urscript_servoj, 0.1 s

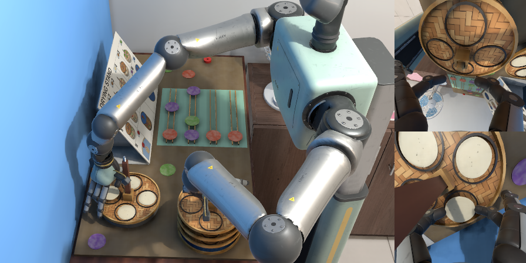R joints 87 -4 -124 45 -62 23 95, 638 -34 57, -3 3 -100, 65 76 0, 51, tips 0 -35 133, 23 83 143, 0 34 135, -23 92 138. L joints 95 53 -108 129 -55 16 -26, 346 104 186, -26 -45 -86, 95 -26 -15, 49, tips 0 35 130, 23 -103 129, 0 -32 132, -23 -103 129. Torso joints 846. Camera 559 983 1332, -13 -69 -71, -99 16 2
servoj([1.5172, -0.0641, -2.1595, 0.7885, -1.0853, 0.3968, 1.6666]) # right
rq_move(152) # right
set_thumb([0.000, -0.035, 0.133]) # right
set_index([0.023, 0.083, 0.143]) # right
set_middle([0.000, 0.034, 0.135]) # right
set_ring([-0.023, 0.092, 0.138]) # right
servoj([1.6660, 0.9217, -1.8820, 2.2433, -0.9643, 0.2826, -0.4596]) # left
rq_move(155) # left
set_thumb([0.000, 0.035, 0.130]) # left
set_index([0.023, -0.103, 0.129]) # left
set_middle([0.000, -0.032, 0.132]) # left
set_ring([-0.023, -0.103, 0.129]) # left
set_torso([0.846])

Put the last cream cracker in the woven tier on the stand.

servoj([1.5107, -0.0754, -2.1664, 0.7677, -1.0838, 0.4053, 1.6610]) # right
rq_move(182) # right
set_thumb([0.000, -0.032, 0.132]) # right
set_index([0.023, 0.082, 0.143]) # right
set_middle([0.000, 0.029, 0.134]) # right
set_ring([-0.023, 0.091, 0.139]) # right
rq_move(154) # left
set_middle([0.000, -0.033, 0.132]) # left
